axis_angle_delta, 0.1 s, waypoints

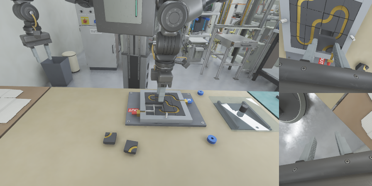R 405 -339 994, 0 0 -100, 94 -33 0, 45. L 462 286 937, 0 0 -100, 96 29 -1, 38. Base. Camera 924 325 1265, -79 -22 -57, -28 96 2

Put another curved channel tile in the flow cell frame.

right position: 0.0 -0.1 -0.1; rotation: -0.11 0.98 -0.14 0.2
left position: 0.0 0.1 -0.4; rotation: 0.21 0.12 -0.97 0.6; gripper: 2.7
base: 0.0 0.0 -0.1
